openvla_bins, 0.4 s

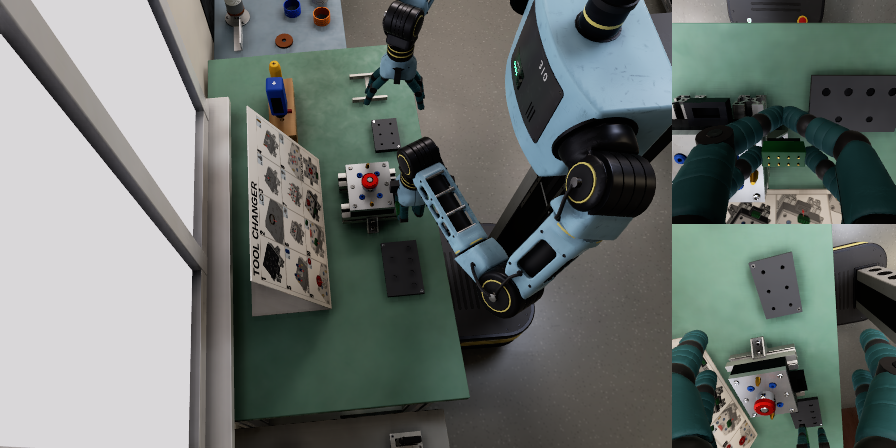R 144 -311 1317, 0 53 85, 99 11 -7, 112, tips 19 -66 131, 19 66 131, -19 66 131, -19 -66 131. L 169 -40 1268, 2 42 91, 8 91 -42, 0, tips 19 4 130, 19 -5 131, -19 -23 130, -19 23 131. Base. Camera 2106, -2 -41 -91

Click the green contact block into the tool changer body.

128 128 128 128 128 128 255 128 128 128 128 128 128 128 128 128 128 128 128 132 91 152 129 128 128 0 128 128 128 128 128 128 128 128 128 128 128 128 128 128 128
